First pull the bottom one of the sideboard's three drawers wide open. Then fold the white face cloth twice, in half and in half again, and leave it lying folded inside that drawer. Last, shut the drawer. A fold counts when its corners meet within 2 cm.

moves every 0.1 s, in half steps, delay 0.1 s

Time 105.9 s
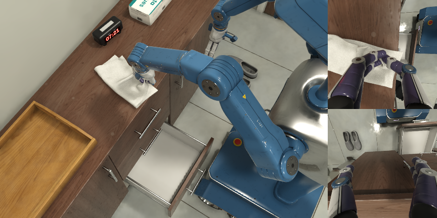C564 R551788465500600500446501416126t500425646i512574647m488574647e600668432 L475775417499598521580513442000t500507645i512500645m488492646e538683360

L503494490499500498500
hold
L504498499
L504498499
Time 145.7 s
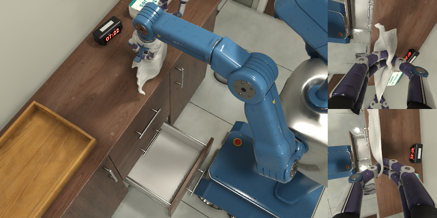C564 R498718449464592482421481559000t500492646i512506647m488505647e596669422 L479723412488597522410480539003t500525644i512505644m488505644e555665348

hold
hold
hold
hold
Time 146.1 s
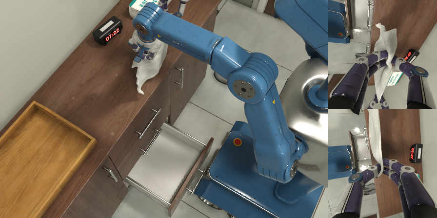C564 R498718449464592482421481559000t500492646i512506647m488505647e596669422 L479723412488597522410480539003t500525644i512505644m488505644e555665348

hold
hold
hold
hold
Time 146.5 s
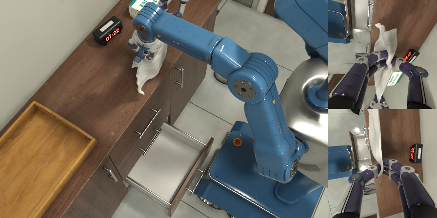C564 R498718449464592482421481559000t500492646i512506647m488505647e596669422 L479723412488597522410480539003t500525644i512505644m488505644e555665348

hold
hold
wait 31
R508508488 L506508487493494505500
R511520479 L509516477485488510500
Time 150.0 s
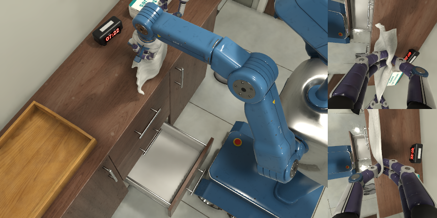C564 R498718449464592482421481559000t500492646i512506647m488505647e596669422 L479723412488597522410480539003t500525644i512505644m488505644e555665348

R510526477 L508522476481492512500
R506530483 L503528480482496513500
R492536497501500502500 L491536493491498510500
R480538510503500503500 L478540510498500507500
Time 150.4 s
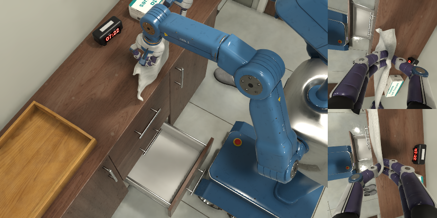C564 R499723445464592482422481559000t500492646i512506647m488505647e596668418 L479728407479597508410478537003t500525644i512505644m488505644e559665351

R472540517504502505500 L470542518502502506500
R468538518505504507500 L467538521505500507500
R469534520505504509500 L467536521508500510500t500499500
R467532521508502510500 L466536524508500510500
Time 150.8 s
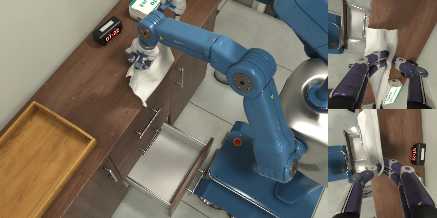C564 R492732449461591485423477560000t500492646i512506647m488505647e592672420 L472737411475596509411473536003t500525644i512505644m488505644e555668354

R464534522508504510500 L464536524508500510500t500497500i500502499m500502499
R464536522508504510500 L462536525511500511500t500496499i500503498m500503498
R465536522508504510500 L462538525511500511500t500494499i500504498m500504498
R467534521508504510500 L465536522508500510500t500493498i500505497m500505497
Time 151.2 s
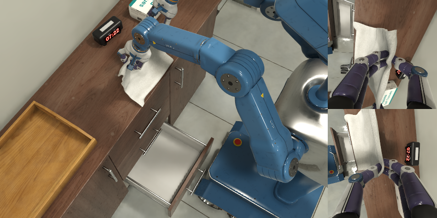C564 R483740455455589491426469560000t500492646i512506647m488505647e586677424 L463746416468594515413465534001t500524644i512506644m488506644e549673357

R469532520508504510500 L467532521508500510500t500492498i500506497m500505497
R469532520508504510500 L467532521510500509500
R470530518507502508500 L467532521510500509500t500494498i500504498m500504498
R472528515507502508500 L471532520507500508500t500493497i500505497m500505497
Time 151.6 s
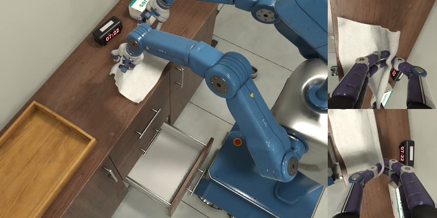C564 R475747460449586497430461560000t500492646i512506647m488505647e581684427 L454753422462590520415457532000t500522644i512507643m488507643e542679359

R479524512507502508500 L478526515507500508500
R488518509505502507500 L485516510507500506500t500495498i500504498m500503498
R498508501 L495506504t500501500i500500501m500500501
Lt500502501i500499501m500499501
